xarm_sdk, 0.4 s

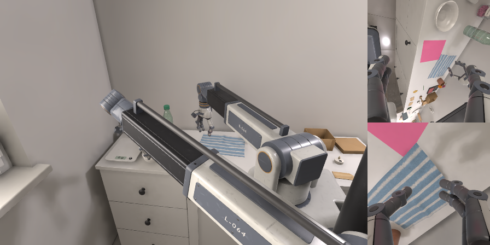R 337 -677 889, 0 0 -100, 71 -70 0, 47, tips 0 -38 146, 12 26 147, -12 26 147. L 521 -327 1039, -21 -52 -83, 23 -85 47, 126, tips 0 75 145, 12 -74 147, -12 -74 147. Camera 242 363 1478, 18 -87 -46, -98 -18 -5
right.set_servo_cartesian([336.7, -677.1, 888.7, 179.8, 0.2, 45.3])
right.set_gripper_position(315)
right.move_thumb(0.0, -38.0, 145.8)
right.move_index(11.5, 26.1, 147.0)
right.move_middle(-11.5, 25.5, 146.9)
left.set_servo_cartesian([521.1, -326.8, 1038.7, 150.4, 17.0, 5.5])
left.set_gripper_position(850)
left.move_thumb(0.0, 75.1, 145.5)
left.move_index(11.5, -74.1, 146.5)
left.move_middle(-11.5, -74.1, 146.5)

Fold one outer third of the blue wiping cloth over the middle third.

right.set_servo_cartesian([336.4, -680.0, 878.9, 179.9, 0.1, 53.8])
right.set_gripper_position(177)
right.move_thumb(0.0, -23.3, 143.9)
right.move_index(11.5, 15.2, 145.0)
right.move_middle(-11.5, 14.8, 144.9)
left.set_servo_cartesian([521.0, -326.7, 1038.7, 150.4, 17.0, 5.5])
